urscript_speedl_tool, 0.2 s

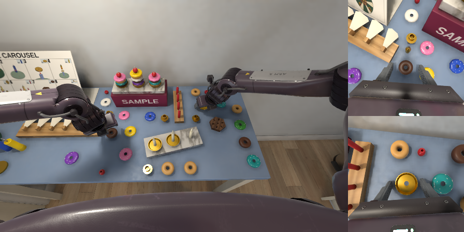R 155 617 481, -10 91 41, 97 0 25, 75. L -290 563 319, -17 91 38, 91 0 41, 68. Base. Head -2 56. Camera 632, 0 83 56, 100 0 0

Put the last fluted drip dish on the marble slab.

speedl(in_tool([-0.001, -0.001, -0.001, 0.00, 0.00, 0.00]), a=5) # right
rq_move(90) # right
speedl(in_tool([0.000, 0.000, 0.000, 0.00, 0.00, 0.00]), a=5) # left
rq_move(97) # left
set_base([0.000, 0.000, 0.00])
set_head([0.00, 0.00])
